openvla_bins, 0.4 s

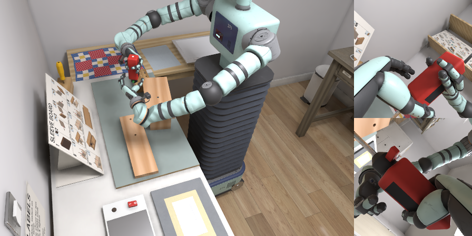R -195 -207 1176, -20 70 -69, 98 18 -10, 19, tips 11 26 102, 17 68 109, 3 46 104. L -193 -177 1216, 20 -80 56, 97 24 -1, 70, tips 13 2 104, 18 -81 105, 4 -81 105. Base. Camera 1867, 5 -71 -70

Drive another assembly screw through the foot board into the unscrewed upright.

127 100 155 128 136 136 10 128 128 128 128 128 128 128 128 128 128 128 129 125 123 127 223 128 128 128 128 128 128 128 128 128 128 128 128
